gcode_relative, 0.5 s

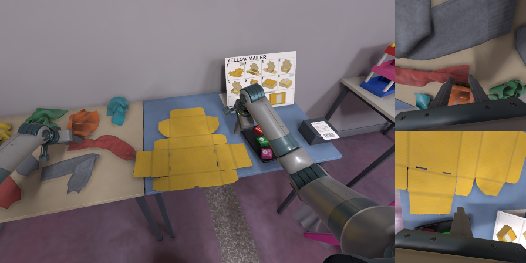R 700 -331 857, 24 -2 -97, 97 -9 24, 0. L 841 442 813, 57 0 -82, 0 100 0, 48. Base. Camera 135 -16 1514, 67 -15 -73, -21 -98 0

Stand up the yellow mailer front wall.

T1 G91 G1 X0.0 Y0.0 Z0.0 A0.0 B0.0 C0.0 S0.2
T2 G91 G1 X-1.3 Y-5.8 Z-12.3
